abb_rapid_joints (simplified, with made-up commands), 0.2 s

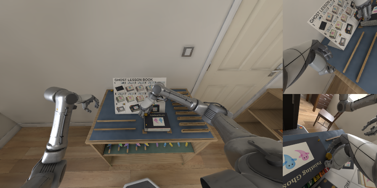R joints 42 43 -43 103 91 -81 -58, 557 -142 867, 1 0 -100, -37 93 -1, 35, tips 14 25 134, 26 76 135, 7 76 135, -11 43 71. L joints 27 20 -4 116 42 -101 -11, 618 224 954, 0 0 -100, -74 67 0, 33, tips 15 -26 134, 26 -75 135, 7 -75 136, -11 -43 71. Torso joints 758. Base. Head -12 41. Camera 138 -18 1464, 73 -15 -67, -20 -98 0
T_ROB_R: MoveAbsJ [41.9,43.2,-42.7,103.4,91.2,-80.7,-58.2], v10, fine, tool0;
T_ROB_R: g_MoveTo 34.6;
T_ROB_R: Set_thumb [14.4,25.1,134.1];
T_ROB_R: Set_index [26.0,75.9,135.5];
T_ROB_R: Set_middle [7.2,76.0,135.0];
T_ROB_R: Set_ring [-10.7,43.2,71.3];
T_ROB_L: MoveAbsJ [27.2,20.0,-3.5,115.7,41.5,-100.9,-10.7], v10, fine, tool0;
T_ROB_L: g_MoveTo 32.6;
T_ROB_L: Set_thumb [14.6,-26.4,134.5];
T_ROB_L: Set_index [25.6,-75.2,135.3];
T_ROB_L: Set_middle [7.3,-75.2,135.6];
T_ROB_L: Set_ring [-10.8,-43.5,71.0];
Set_torso [757.7];
Set_base [0.0,0.0,0.0];
Set_head [-11.8,41.5];

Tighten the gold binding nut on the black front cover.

T_ROB_R: MoveAbsJ [46.2,41.0,-44.9,97.8,96.7,-88.5,-71.8], v150, fine, tool0;
T_ROB_R: g_MoveTo 34.9;
T_ROB_R: Set_thumb [14.2,24.3,134.0];
T_ROB_R: Set_index [25.9,76.0,135.5];
T_ROB_R: Set_ring [-10.7,43.2,71.4];
T_ROB_L: MoveAbsJ [27.2,19.9,-3.5,115.9,41.6,-101.0,-10.6], v10, fine, tool0;
T_ROB_L: g_MoveTo 32.8;
T_ROB_L: Set_thumb [14.8,-26.2,134.5];
T_ROB_L: Set_index [25.6,-75.3,135.3];
T_ROB_L: Set_middle [7.2,-75.2,135.6];
T_ROB_L: Set_ring [-11.0,-43.8,70.9];
Set_base [0.0,-0.1,0.0];
